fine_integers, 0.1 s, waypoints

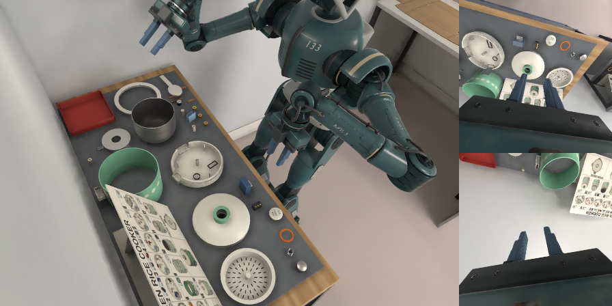R 550 -169 448, 81 15 -57, -33 92 -23, 34. L 376 258 298, 24 0 -97, 0 100 0, 34. Base. Camera 812 654 1046, -35 -50 -79, -85 52 5
54967,-16924,44782,-5025,21235,-584,3428,37558,25783,29795,16,29003,18,3448,0,0,0

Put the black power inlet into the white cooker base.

52530,-15385,44715,-5769,21101,-862,3428,37563,25791,29842,20,29163,61,3448,22,35,1
